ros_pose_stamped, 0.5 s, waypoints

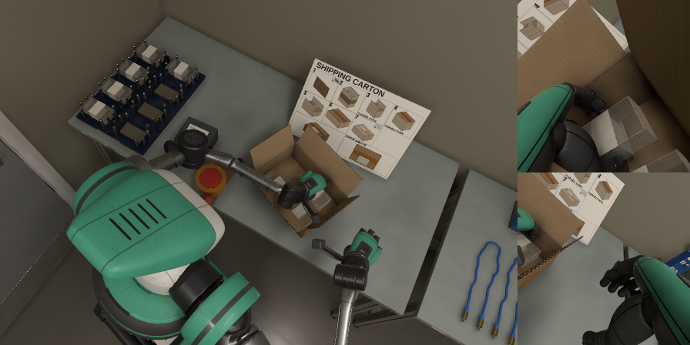R 431 -333 1059, 14 2 -99, 99 8 14, 62, tips 15 8 125, 21 86 125, 4 86 126, -13 86 122, -27 88 109. L 563 -129 877, 21 -2 -98, -97 11 -21, 51, tips 15 -12 124, 24 -77 125, 7 -77 125, -10 -43 56, -22 -42 51. Base. Camera -2 -267 2122, 35 24 -91, 69 -72 8
right_pose: {position: {x: 0.4310, y: -0.3331, z: 1.0592}, orientation: {x: 0.675, y: 0.735, z: 0.053, w: 0.047}}
right_gripper: {position: 0.0624}
right_thumb: {thumb_x: 0.0148, thumb_y: 0.0081, thumb_z: 0.1247}
right_index: {index_x: 0.0211, index_y: 0.0855, index_z: 0.1253}
right_middle: {middle_x: 0.0045, middle_y: 0.0856, middle_z: 0.1257}
right_ring: {ring_x: -0.0125, ring_y: 0.0861, ring_z: 0.1217}
right_little: {little_x: -0.0272, little_y: 0.0885, little_z: 0.1094}
left_pose: {position: {x: 0.5635, y: -0.1292, z: 0.8772}, orientation: {x: -0.663, y: 0.741, z: -0.078, w: 0.071}}
left_gripper: {position: 0.0506}
left_thumb: {thumb_x: 0.0150, thumb_y: -0.0117, thumb_z: 0.1243}
left_index: {index_x: 0.0239, index_y: -0.0773, index_z: 0.1253}
left_middle: {middle_x: 0.0066, middle_y: -0.0772, middle_z: 0.1252}
left_ring: {ring_x: -0.0097, ring_y: -0.0428, ring_z: 0.0559}
left_little: {little_x: -0.0218, little_y: -0.0419, little_z: 0.0505}
base: {forward: 0.0000, left: 0.0000, turn_left: 0.000}

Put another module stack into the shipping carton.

right_pose: {position: {x: 0.4309, y: -0.3329, z: 1.0592}, orientation: {x: 0.675, y: 0.735, z: 0.053, w: 0.047}}
right_gripper: {position: 0.0625}
right_thumb: {thumb_x: 0.0149, thumb_y: 0.0081, thumb_z: 0.1247}
right_index: {index_x: 0.0211, index_y: 0.0854, index_z: 0.1254}
right_middle: {middle_x: 0.0045, middle_y: 0.0858, middle_z: 0.1257}
right_ring: {ring_x: -0.0123, ring_y: 0.0858, ring_z: 0.1212}
right_little: {little_x: -0.0274, little_y: 0.0879, little_z: 0.1095}
left_pose: {position: {x: 0.5638, y: -0.1294, z: 0.8539}, orientation: {x: -0.663, y: 0.741, z: -0.078, w: 0.071}}
left_gripper: {position: 0.0356}
left_thumb: {thumb_x: 0.0163, thumb_y: -0.0304, thumb_z: 0.1223}
left_index: {index_x: 0.0234, index_y: -0.0705, index_z: 0.1243}
left_middle: {middle_x: 0.0061, middle_y: -0.0672, middle_z: 0.1233}
left_ring: {ring_x: -0.0100, ring_y: -0.0423, ring_z: 0.0558}
left_little: {little_x: -0.0215, little_y: -0.0419, little_z: 0.0504}
base: {forward: 0.0000, left: 0.0001, turn_left: 0.000}
